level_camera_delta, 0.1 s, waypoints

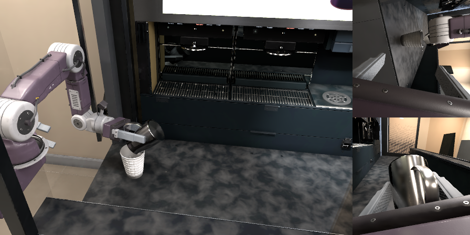R -103 665 882, 93 2 -36, -33 -33 -88, 82. L -478 721 950, 95 26 -20, 17 -91 -39, 110. Camera 857, 0 56 83, 100 1 0

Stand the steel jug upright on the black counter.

R523523493512501547490 L500500499501499500501
